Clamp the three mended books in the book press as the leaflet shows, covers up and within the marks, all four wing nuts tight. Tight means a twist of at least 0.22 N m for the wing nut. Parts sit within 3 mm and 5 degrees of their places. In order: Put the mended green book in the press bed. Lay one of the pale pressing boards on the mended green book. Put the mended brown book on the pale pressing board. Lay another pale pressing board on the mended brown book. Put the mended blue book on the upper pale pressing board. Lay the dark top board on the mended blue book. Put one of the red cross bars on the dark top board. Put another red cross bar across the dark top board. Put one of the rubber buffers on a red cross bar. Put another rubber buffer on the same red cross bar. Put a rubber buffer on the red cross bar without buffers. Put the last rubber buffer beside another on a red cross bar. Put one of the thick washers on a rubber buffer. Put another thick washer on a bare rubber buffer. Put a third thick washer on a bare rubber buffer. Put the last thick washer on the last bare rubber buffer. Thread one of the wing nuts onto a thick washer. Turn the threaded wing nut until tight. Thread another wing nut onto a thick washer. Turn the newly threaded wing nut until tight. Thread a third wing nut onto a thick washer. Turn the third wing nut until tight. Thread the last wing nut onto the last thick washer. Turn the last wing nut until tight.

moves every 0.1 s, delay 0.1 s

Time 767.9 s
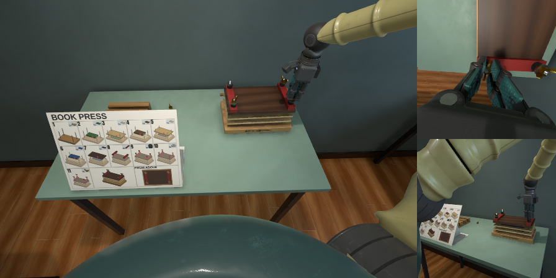C552 R586633415500600500527500596014e636509327 E486552

R499500500500552499500
R499500500500552500500
R499500499500552499500e468476507
R499500499500551499500
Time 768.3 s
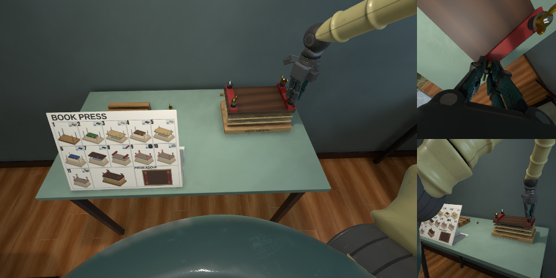C552 R586633415500600500588500547014e624499330 E486552

R499500500500551500500
R499500500500552500500
R499500499500552499500e460482509
R499499499499552499500e461485508
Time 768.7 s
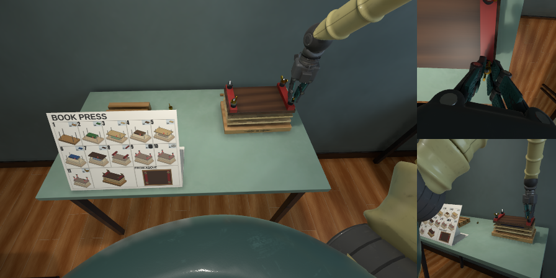C552 R586633415499600501595501470014e609490333 E486552

R500500499499552500500e459487509
R500499499500552499500e458488509
R500499499500552499500e459490510
R500499499500552499500e458492510
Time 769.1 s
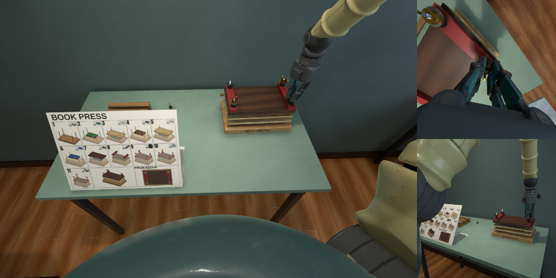C552 R586633414500600501545501411014e593484336 E486552

R500499499499552499500e458494509
R500499499499552500500e457497509
R500499499500551499500e457499509
R500499499500551499500
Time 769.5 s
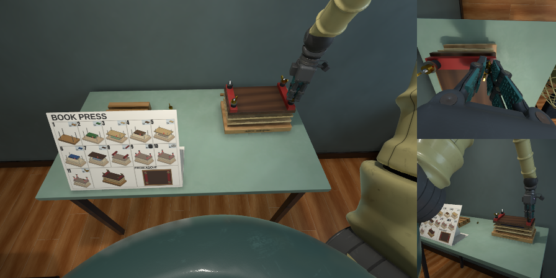C552 R586633414499600500467500405014e575481340 E486552

R500500500500552499500
R500500500499551499500
R500499500499551499500
R500499500500544499500e465506507
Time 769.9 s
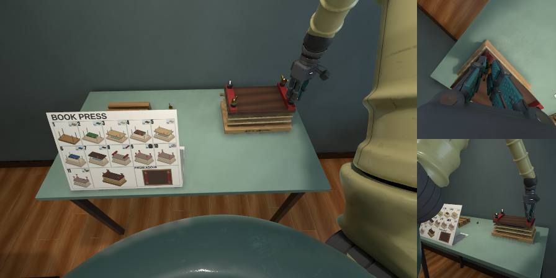C552 R587633415500600500410500457014e558482344 E486552

R500499500500531499500
R500499500500518499500
hold
hold
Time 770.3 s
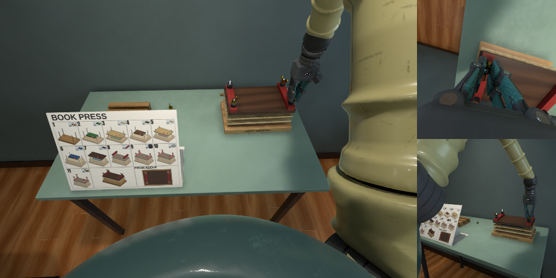C552 R586633415500600500400500497014e547484347 E486552

R500499500500500500540
hold
hold
hold
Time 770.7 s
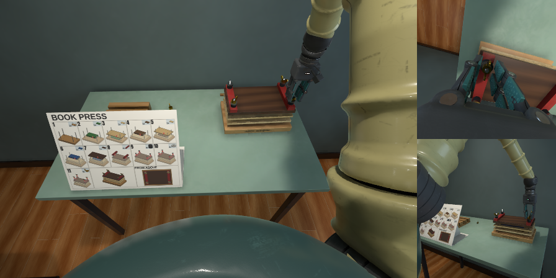C552 R587633415500600500400500498040e546485347 E486552

hold
hold
R499500499500498500500
R499500499500491500500
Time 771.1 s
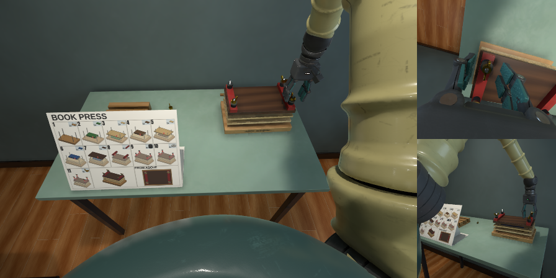C552 R586633415500600500400500497054e546485347 E486552

R500500499500482500500
R501500500500468500500
R500500500500455500500
R500500500500449500500e540494491
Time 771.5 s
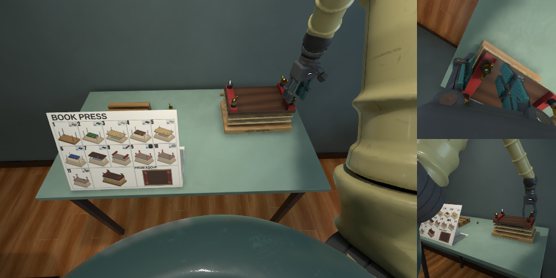C552 R587633415500600500408500460054e552483345 E486552

R500499500500448500500e541495491
R500499500500448500500e540497491
R499499500500449500500e539499492
R499500499500449500500e539502492
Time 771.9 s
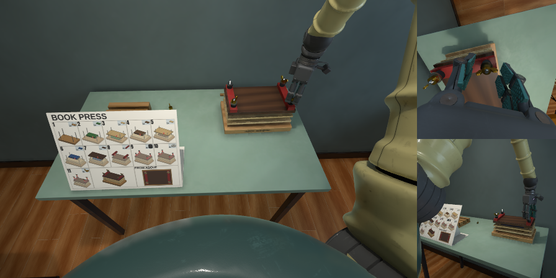C552 R587633415500600500465500406054e569481342 E486552

R500500499500448500500e540504491
R500500499500449500500e540506491
R499500499500449500500e539508492
R499500500500448500500e539510492
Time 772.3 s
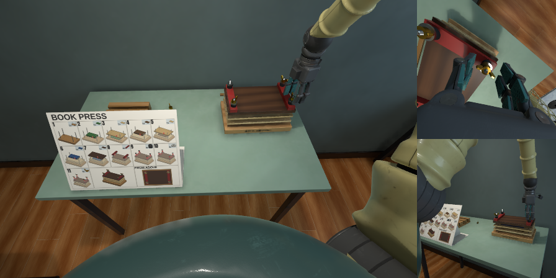C552 R586633414500600500543500410054e587483338 E486552

R500500500499448500500e540512492
R500500500500449500500e540514492
R500500500500449500500e539516492
R500499499500449500500e538518492
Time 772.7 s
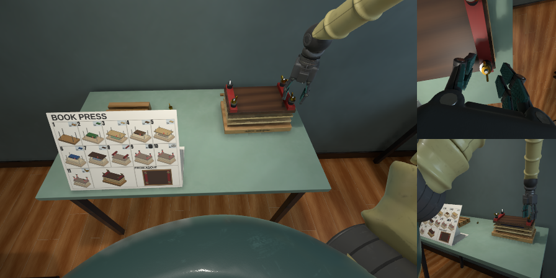C552 R587634414500600500595500468054e604488334 E486552

R500499500500449500500e537520492
R499500499500448500500e535522492
R499500499500448500500e533522493
R499499500500448500500e531523493
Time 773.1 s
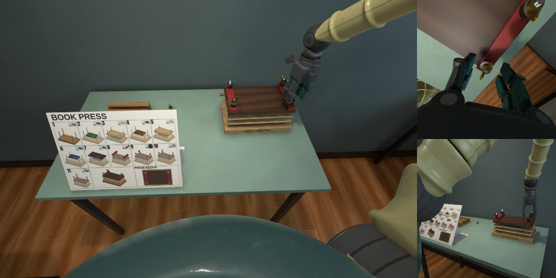C552 R587634414500600500589500546054e621496331 E486552

R499499500500449500500e528523494
R499500499500449500500e525524495
R499500500500448500500e523523495
R499500500500448500500e521523496
